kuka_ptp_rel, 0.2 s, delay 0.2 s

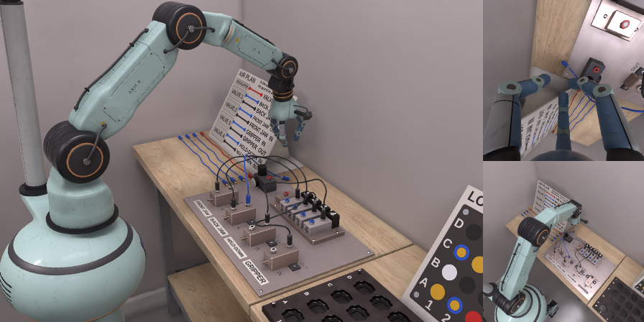R joints 1 39 78 6 49 -164, 636 14 159, 17 8 -98, -93 35 -14, 28, tips 0 -32 147, 15 9 147, -14 8 146. Torso joints 318. Camera -279 -1015 755, 53 73 -44, 81 -59 -2

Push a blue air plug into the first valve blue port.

PTP_REL {A1 -0.40, A2 1.83, A3 0.24, A4 0.09, A5 -2.10, A6 0.15}
GRIP(27.8)
